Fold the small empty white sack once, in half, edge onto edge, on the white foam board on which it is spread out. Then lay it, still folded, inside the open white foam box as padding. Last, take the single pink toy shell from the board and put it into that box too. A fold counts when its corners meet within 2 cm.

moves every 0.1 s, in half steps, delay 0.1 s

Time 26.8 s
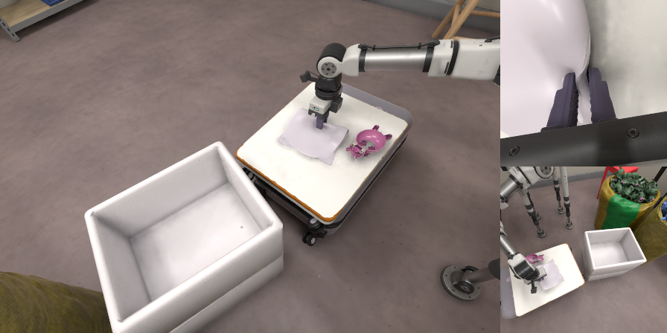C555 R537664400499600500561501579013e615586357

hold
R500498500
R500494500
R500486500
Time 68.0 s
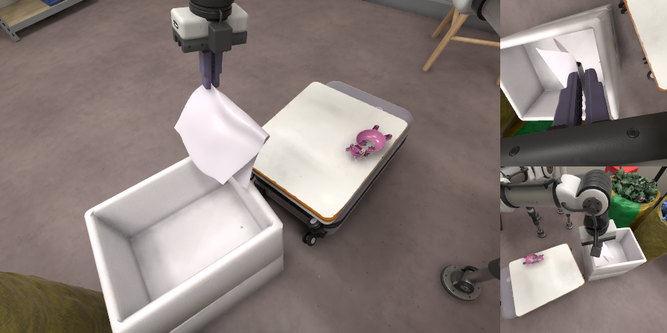C555 R467581353477597491583525549006e569544368

R430500436498500504500e433492486
R432500438498500504500e436492483
R432500438500500506500e436494480
R430502436500498506500e432496476
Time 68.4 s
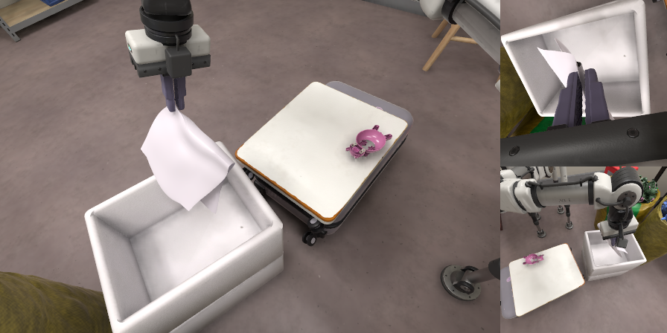C555 R452581340474596490583527549006e554543365

R430502436e430496472
R433508439498500504500e436502472
R441526448500500506500
R454546458500500506500
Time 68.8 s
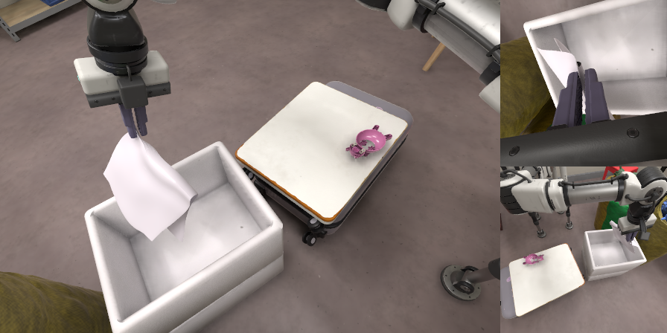C555 R438582326472595489582530550006e539543360

R469562472
R484572485e490536498
R493576493498500504500e501534504
R497578497
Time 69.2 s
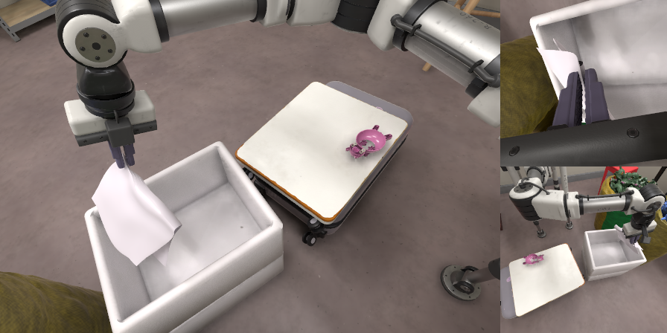C555 R430594320470595489581532549006e533549357

R497576500
R496576498
R497576497500500503500e500538500
R497576497e503536500
